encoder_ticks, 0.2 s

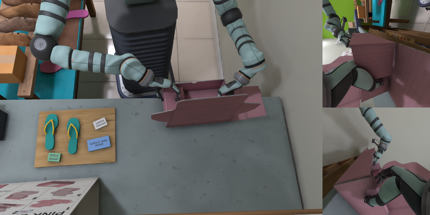R joints 68 42 -74 105 40 -34 25, 508 34 72, 50 21 -84, 16 93 32, 48, tips 13 12 105, 17 76 106, 4 69 105. L joints 27 30 3 91 93 -84 -80, 568 256 34, 71 -6 -71, 9 100 0, 0, tips 14 -33 104, 18 -43 105, 2 -43 105. Torso joints 263. Base. Camera 857 -96 981, -33 10 -94, 19 98 4
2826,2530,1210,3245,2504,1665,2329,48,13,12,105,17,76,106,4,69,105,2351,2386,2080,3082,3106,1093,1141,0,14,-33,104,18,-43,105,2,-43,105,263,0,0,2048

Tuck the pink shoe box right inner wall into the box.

2941,2520,1112,3198,2656,1655,2278,41,13,15,104,17,73,106,4,64,105,2349,2382,2083,3079,3105,1098,1128,0,17,-59,91,15,-25,96,3,-38,102,263,0,0,2048
